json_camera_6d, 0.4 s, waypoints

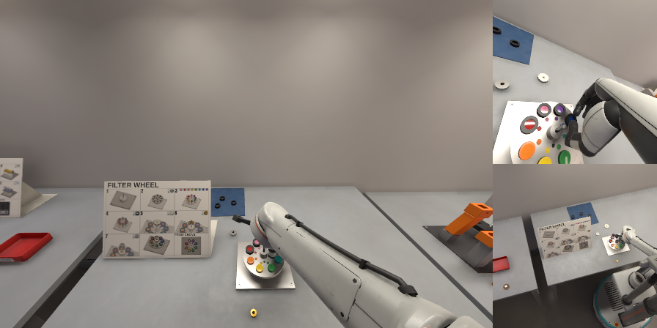R 115 313 615, 0 89 46, 53 -39 75, 4, tips 24 47 155, 26 81 157, 9 62 105, -14 57 94, -30 56 85. Base. Camera 629, 0 -88 -47
{"arm": {"position": [0.115, 0.313, 0.615], "rotation": [-0.847, -0.242, 0.473, 0.531, -0.392, 0.751], "gripper": 0.004, "thumb": [0.024, 0.047, 0.155], "index": [0.026, 0.081, 0.157], "middle": [0.009, 0.062, 0.105], "ring": [-0.014, 0.057, 0.094], "little": [-0.030, 0.056, 0.085]}, "base": [0.000, 0.000, 0.000]}

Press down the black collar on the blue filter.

{"arm": {"position": [0.115, 0.321, 0.619], "rotation": [-0.848, -0.239, 0.472, 0.529, -0.393, 0.752], "gripper": 0.000, "thumb": [0.024, 0.053, 0.154], "index": [0.027, 0.074, 0.157], "middle": [0.009, 0.062, 0.105], "ring": [-0.014, 0.057, 0.094], "little": [-0.031, 0.056, 0.084]}, "base": [0.000, -0.001, 0.000]}
